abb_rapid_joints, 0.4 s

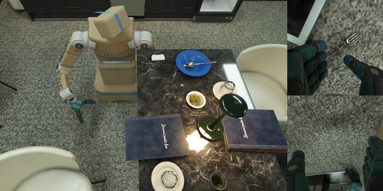R joints 22 40 118 53 -94 -139, 499 -270 282, 9 29 -95, -97 25 -1, 156, tips 0 -96 181, 43 93 184, 14 93 184, -14 93 184, -43 93 184. L joints 18 14 90 21 -69 125, 485 251 59, 17 -16 -97, 51 -83 23, 42, tips 0 35 181, 43 -33 184, 14 -33 184, -14 -33 184, -43 -33 184. Torso joints 20. Camera 1159 179 1630, -51 4 -86, 3 100 2
T_ROB_R: MoveAbsJ [22.0,39.9,117.7,53.0,-93.8,-139.3], vmax, fine, tool0;
T_ROB_R: g_MoveTo 156.4;
T_ROB_R: Set_thumb [0.0,-95.9,180.6];
T_ROB_R: Set_index [42.7,92.9,183.6];
T_ROB_R: Set_middle [14.2,92.9,183.6];
T_ROB_R: Set_ring [-14.2,92.9,183.6];
T_ROB_R: Set_little [-42.7,92.9,183.6];
T_ROB_L: MoveAbsJ [18.0,13.5,89.8,20.7,-69.3,124.6], vmax, fine, tool0;
T_ROB_L: g_MoveTo 42.2;
T_ROB_L: Set_thumb [0.0,35.5,180.6];
T_ROB_L: Set_index [42.7,-32.6,183.6];
T_ROB_L: Set_middle [14.2,-32.6,183.6];
T_ROB_L: Set_ring [-14.2,-32.6,183.6];
T_ROB_L: Set_little [-42.7,-32.6,183.6];
Set_torso [19.8];

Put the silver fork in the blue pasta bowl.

T_ROB_R: Set_thumb [0.0,-95.8,180.6];
T_ROB_R: Set_index [42.7,92.8,183.7];
T_ROB_R: Set_middle [14.2,92.8,183.7];
T_ROB_R: Set_ring [-14.2,92.8,183.7];
T_ROB_R: Set_little [-42.7,92.8,183.7];
T_ROB_L: MoveAbsJ [24.5,12.2,84.4,17.4,-74.4,110.0], vmax, fine, tool0;
T_ROB_L: g_MoveTo 42.8;
T_ROB_L: Set_thumb [0.0,35.6,180.5];
T_ROB_L: Set_index [42.7,-31.8,183.4];
T_ROB_L: Set_middle [14.2,-32.2,183.7];
T_ROB_L: Set_ring [-14.2,-32.2,183.7];
T_ROB_L: Set_little [-42.7,-32.8,183.4];
